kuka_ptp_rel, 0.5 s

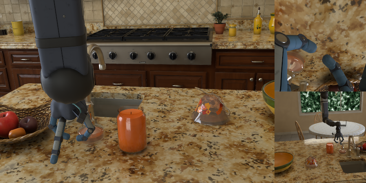R joints -21 -2 96 -33 -88 -36, 265 150 999, 8 5 -100, -2 100 5, 20, tips 0 -19 132, 115 0 129, 0 16 131, -115 0 129. Torso joints 678. Base. Camera -435 -234 1411, 91 24 -33, 24 -97 -5

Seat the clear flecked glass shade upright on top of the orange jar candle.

PTP_REL {A1 -3.74, A2 -5.62, A3 8.12, A4 21.69, A5 3.19, A6 -19.04}
GRIP(21.8)
